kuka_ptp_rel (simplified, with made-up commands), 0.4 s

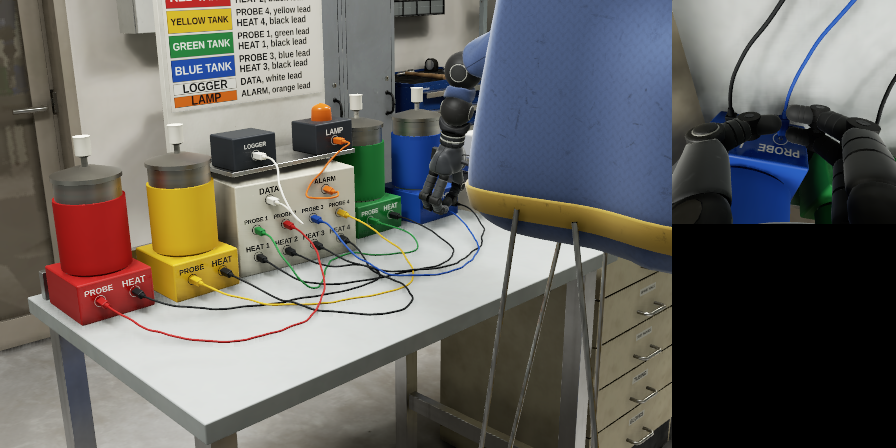R joints 84 68 -115 80 -49 -5 15, 750 -730 42, 20 -8 -98, 4 100 -7, 5, tips 0 -15 159, 15 12 159, -15 13 161. Torso joints 850. Base. Camera -270 896 575, 62 -73 -28, -77 -64 -3

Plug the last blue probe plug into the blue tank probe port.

PTP_REL {A1 0.04, A2 -0.11, A3 0.07, A4 -0.26, A5 -0.12, A6 0.14, A7 -0.10}
GRIP(0.0)
SET_thumb({thumb_x 0.0, thumb_y 2.2, thumb_z -1.9})
SET_index({index_x 0.0, index_y -3.0, index_z -1.7})
SET_middle({middle_x 0.0, middle_y -2.9, middle_z -1.9})
